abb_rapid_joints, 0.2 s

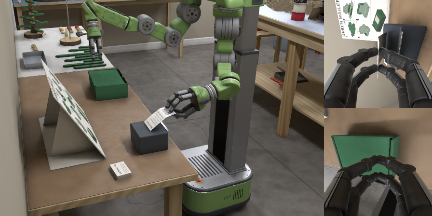R joints 5 37 68 10 90 -150 164, 633 -138 988, 4 44 -90, -9 -89 -44, 0, tips 19 -5 146, 18 4 146, -18 4 146, -18 -5 147. L joints 61 -2 52 71 89 -91 -25, 532 561 974, 96 -4 -28, -28 1 -96, 0, tips 18 7 146, 18 -7 146, -18 -6 146, -18 7 146. Torso joints 579. Base. Camera 1068 1708 1574, -36 -83 -42, -92 40 1
T_ROB_R: MoveAbsJ [5.3,37.5,68.4,10.3,90.1,-149.8,164.3], vmax, fine, tool0;
T_ROB_R: g_MoveTo 0.0;
T_ROB_R: Set_thumb [18.7,-5.2,145.6];
T_ROB_R: Set_index [18.4,3.7,146.3];
T_ROB_R: Set_middle [-18.4,4.1,146.4];
T_ROB_R: Set_ring [-18.4,-4.9,146.7];
T_ROB_L: MoveAbsJ [60.7,-1.8,52.0,70.9,88.7,-91.2,-24.7], vmax, fine, tool0;
T_ROB_L: g_MoveTo 0.0;
T_ROB_L: Set_thumb [17.9,7.0,145.9];
T_ROB_L: Set_index [18.4,-6.5,145.8];
T_ROB_L: Set_middle [-18.4,-6.4,146.1];
T_ROB_L: Set_ring [-18.4,6.6,146.0];
Set_torso [579.4];
Set_base [0.0,0.0,0.0];

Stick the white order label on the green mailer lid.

T_ROB_R: Set_thumb [18.6,23.4,125.6];
T_ROB_R: Set_index [18.4,-37.0,112.8];
T_ROB_R: Set_middle [-18.4,-37.1,112.3];
T_ROB_R: Set_ring [-18.4,37.3,112.3];
T_ROB_L: MoveAbsJ [61.5,-1.0,54.7,71.2,89.9,-94.3,-20.3], vmax, fine, tool0;
T_ROB_L: Set_thumb [18.0,4.9,145.4];
T_ROB_L: Set_index [18.4,-2.5,143.5];
T_ROB_L: Set_middle [-18.4,-0.9,143.8];
T_ROB_L: Set_ring [-18.4,1.9,143.6];
Set_base [0.1,0.1,0.0];
